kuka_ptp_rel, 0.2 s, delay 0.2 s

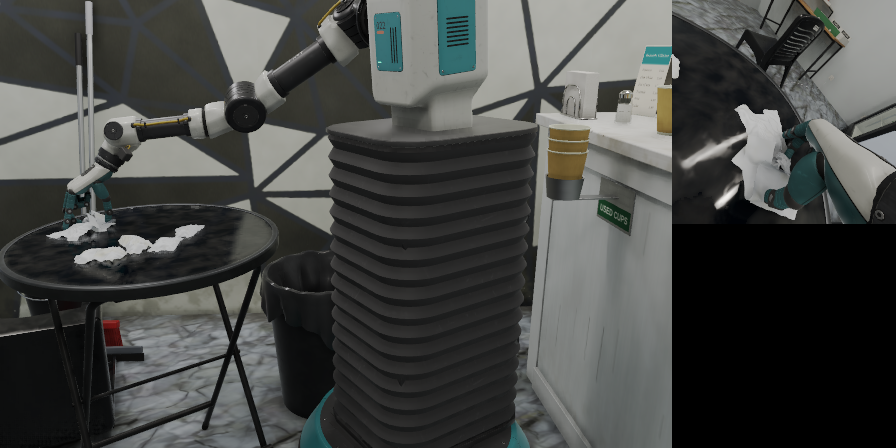R joints 47 31 38 39 -50 -28, 598 -531 714, 1 0 -100, 100 -4 1, 66, tips 14 3 124, 23 102 126, 6 67 125, -10 40 66, -21 39 60. Torso joints 283. Base. Camera 807 979 1119, -50 -82 -29, -85 52 -1

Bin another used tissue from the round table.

GRIP(62.4)
SET_middle({middle_x 0.0, middle_y -3.2, middle_z 0.0})
